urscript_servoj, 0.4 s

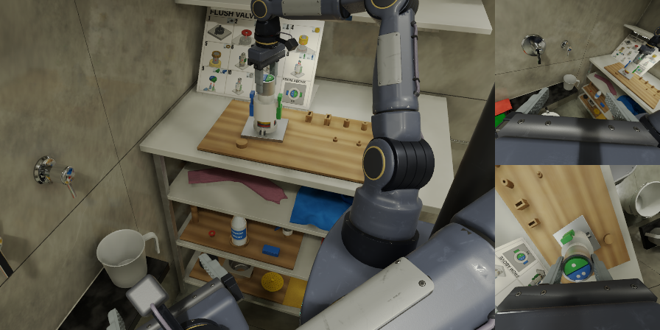R joints 52 24 36 76 -33 80 6, 443 -482 169, 0 0 -100, 33 94 0, 51. L joints 43 -25 -7 124 50 77 81, 310 284 294, 68 -59 -44, -59 -79 17, 110. Torso joints 505. Base. Camera 116 498 707, 29 -72 -63, -93 -36 -1
servoj([0.9046, 0.4151, 0.6353, 1.3219, -0.5825, 1.3904, 0.0980]) # right
rq_move(136) # right
servoj([0.7587, -0.4369, -0.1186, 2.1577, 0.8738, 1.3412, 1.4070]) # left
rq_move(0) # left
set_torso([0.505])
set_base([0.000, 0.000, 0.0000])

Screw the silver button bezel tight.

servoj([0.8059, 0.3890, 0.4820, 1.3276, -0.5196, 1.3613, 1.0228]) # right
rq_move(145) # right
servoj([0.7587, -0.4360, -0.1197, 2.1589, 0.8739, 1.3409, 1.4048]) # left
set_base([0.000, 0.000, -0.0003])
